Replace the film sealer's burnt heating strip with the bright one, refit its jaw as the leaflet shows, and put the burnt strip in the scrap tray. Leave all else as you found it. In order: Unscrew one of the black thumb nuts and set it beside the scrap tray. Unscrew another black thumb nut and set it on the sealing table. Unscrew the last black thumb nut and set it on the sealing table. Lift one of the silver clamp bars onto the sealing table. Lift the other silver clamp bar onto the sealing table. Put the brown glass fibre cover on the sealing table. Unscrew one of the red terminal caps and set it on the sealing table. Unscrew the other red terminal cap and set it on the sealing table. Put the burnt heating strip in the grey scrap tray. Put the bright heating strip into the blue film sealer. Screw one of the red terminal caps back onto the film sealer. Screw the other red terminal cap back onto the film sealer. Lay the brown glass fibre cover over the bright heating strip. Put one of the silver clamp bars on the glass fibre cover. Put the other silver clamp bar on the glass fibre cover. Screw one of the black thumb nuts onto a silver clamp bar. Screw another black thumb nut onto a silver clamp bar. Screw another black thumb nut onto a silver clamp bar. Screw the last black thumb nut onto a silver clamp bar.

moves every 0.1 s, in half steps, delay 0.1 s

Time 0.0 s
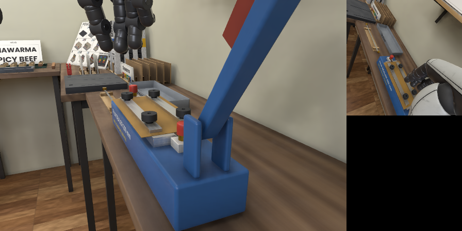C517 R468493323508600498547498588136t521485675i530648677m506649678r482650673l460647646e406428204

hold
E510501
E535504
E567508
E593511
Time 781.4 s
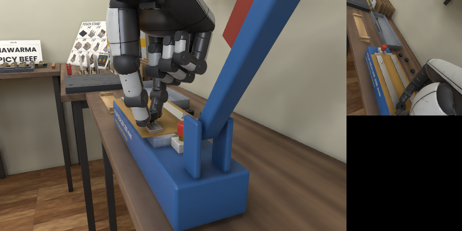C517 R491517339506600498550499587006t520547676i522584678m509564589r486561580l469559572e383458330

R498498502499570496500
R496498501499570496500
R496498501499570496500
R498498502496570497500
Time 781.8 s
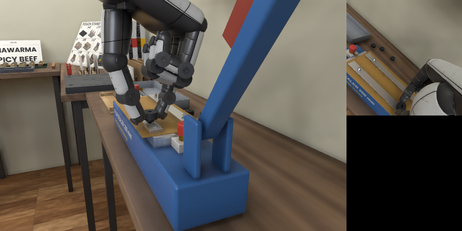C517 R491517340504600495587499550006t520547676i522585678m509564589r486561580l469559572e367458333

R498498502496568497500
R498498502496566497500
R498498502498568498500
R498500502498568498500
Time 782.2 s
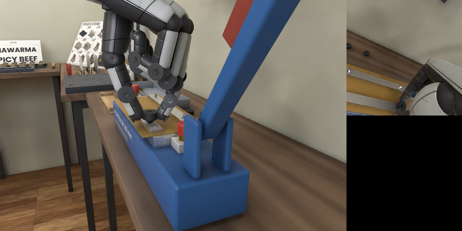C517 R491517341501600493600499501005t520548676i522586678m509564589r486561580l469559572e357459333

R498500502498570500500t504509498
R500500502498568502500
R500500502498568502500
R500500502498568502500
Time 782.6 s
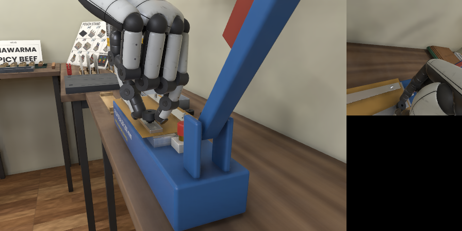C517 R492517341498600493587498451005t521548676i522586678m509564589r486561580l469559572e359458330

R500502502498568502500
R500502502498568502500t501508498
R500502502497568504500
R502502502499562504500
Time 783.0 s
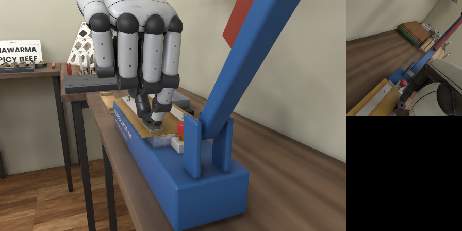C517 R493517341496600495552498415005t522548676i522586678m509564589r486561580l469559572e370458332

R500502502499550504500
R500502502500532502500
hold
hold
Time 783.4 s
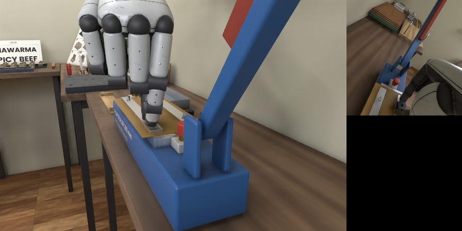C517 R494517341494600496523498403005t521548676i522586678m509564589r486561580l469559572e382458336

R500502502500500502500
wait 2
R500500500500500500500t501505499i501494499
Rt500501500i500499500
Rt500499500i500501500
R498500500t501499500i500502500
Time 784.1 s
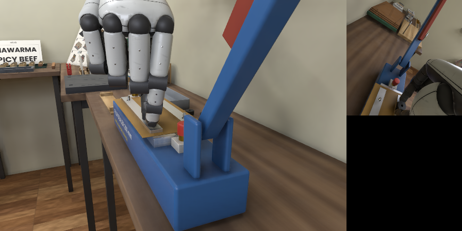C517 R494517341494600496522497403007t521547677i522587678m509564589r486561580l469559572e383459337

Rt501498500i500502500
Rt500497500i499503500
Rt500493500i499507500m500500503r500499502l500499502
Ri499508500m500498509r500500505l501497507
Rt500495500i499507500m500499506r500498506l500498505
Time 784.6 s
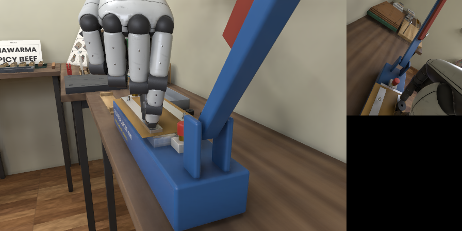C517 R494517341493600496522497403015t521541677i522592678m509564591r486561581l469558574e383458337

Rt500498500i499505500m499499509r500495506l501497505
R500498500m499499507r500497506l501498504
R500496500i500499500m500499507r500498505l501498504
R500496500502490500500i500496500m500500503l501500503
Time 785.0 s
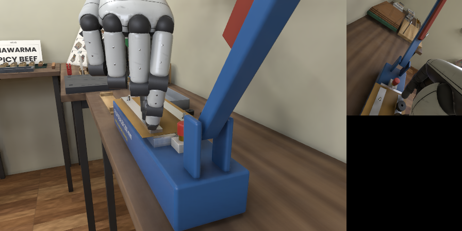C517 R494517341493600496522497403020t521539677i521599678m509561602r486557590l470555581e383459337

R498498500502472500500m500501503r500500503
R496498499500450500500i500497500l500501502
R496498499500428500500r500501502
R498496500500414498500
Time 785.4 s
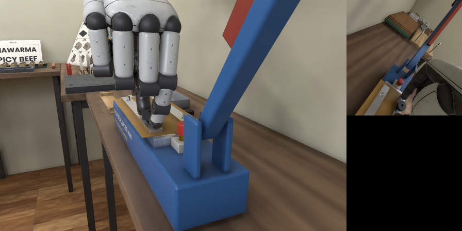C517 R494517341493600494548498412019t521538677i521595678m509562605r486557593l470555584e377458334

R496496497502410498500
R496496497503414496500
R498498498503428496500
R498498498503436496500
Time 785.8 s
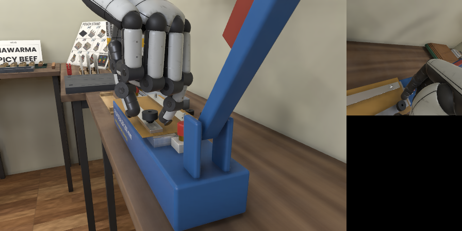C517 R492517341497600492591500459019t521538677i521595678m509562605r486557594l470555585e361458330

R498498498503442496500
R500496498503444496500
R500498498503446496500
R500498498502446498500
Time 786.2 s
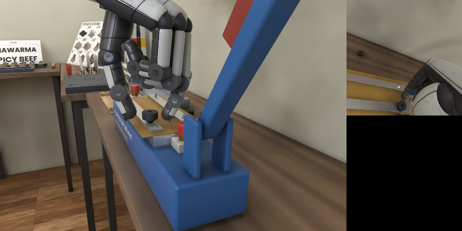C517 R491517341501600492600499502019t521538677i521595678m509562606r486557594l470555585e357459332

R500498498502446498500
R502498498502444498500
R500500498502444498500
R500500500502442500500
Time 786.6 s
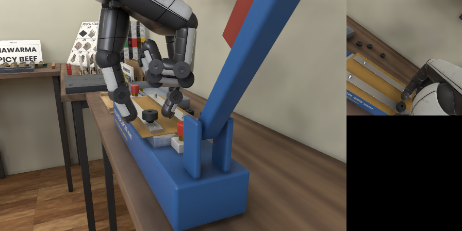C517 R491517340505600493591498542019t521538677i521595678m509562606r486557594l470555585e361458333

R500500500502436500500
R500498498502432500500
R500498498502426502500
R500500498502420502500
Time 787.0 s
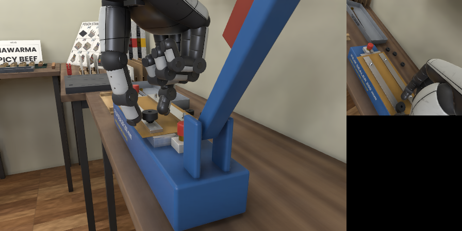C517 R490517339508600496565498576019t521538677i521595678m509562606r486557594l470555585e373458332

R500502498501416504500
R500502498501414504500
R502500500501420504500
R502500500501438504500
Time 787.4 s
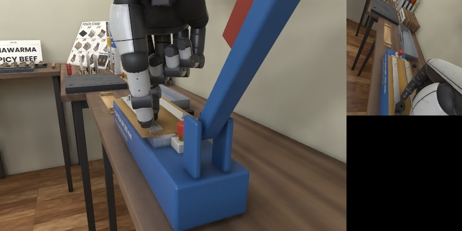C517 R491517338510600502502498600019t521538677i521595678m509562606r486557594l470555585e392460328

R500500500501460506500
hold
R500500500499496504500
hold
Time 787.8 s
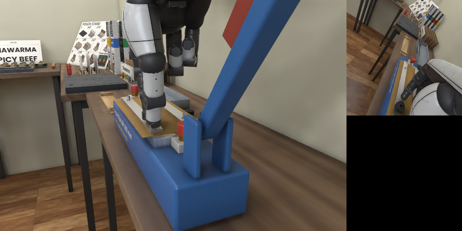C517 R492517337508600504477498597019t521538677i521595678m509562606r486557594l470555585e403464326

R498500500
hold
hold
R496498499
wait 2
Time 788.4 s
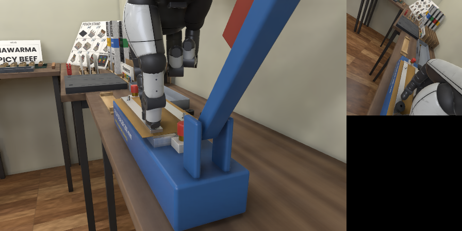C517 R492517337507600504477498597019t521538677i521595678m509562606r486557594l470555585e404464326

hold
Rt500505500i500494500
hold
Rt500505500i501493500
Rt500504500i501493500
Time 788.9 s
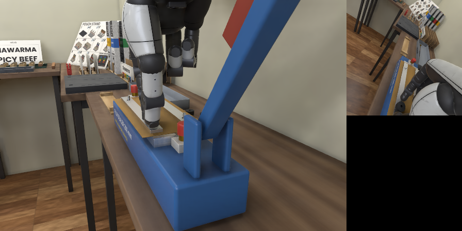C517 R491517337507600504477498597013t521542677i521590679m509562606r486557594l470555585e404464326

Rt500504500i501493500
Rt500504500i500496500
Rt500501500i500496499
Rt500505498i501492497m500500498r500500498l500500499
